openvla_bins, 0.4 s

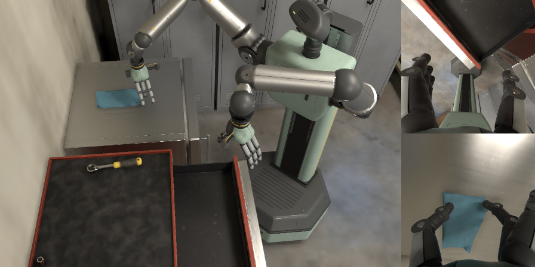R -269 -199 1848, 1 64 77, 38 71 -60, 54, tips 0 -37 145, 23 103 129, 0 35 147, -23 103 129. L 126 58 1372, 1 64 77, -76 -49 42, 126, tips 0 76 145, 23 -74 147, 0 -74 147, -23 -74 147. Camera 1339, -1 -64 -77

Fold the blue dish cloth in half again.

127 129 128 128 128 128 109 128 128 128 128 128 128 128 128 128 128 128 128 128 128 128 128 128 128 255 128 128 128 128 128 128 128 128 128 128 128 128
